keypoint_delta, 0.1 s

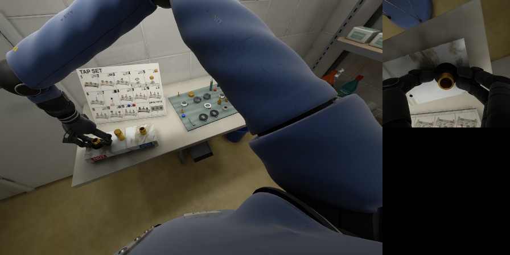R -440 527 340, 0 100 2, -100 0 2, 44, tips 0 -35 159, 15 31 160, -15 32 160. Base. Camera 592, 0 77 64, 100 0 0

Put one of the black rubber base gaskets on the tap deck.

R500500500495500500504500500t500500501i500501500m500501500
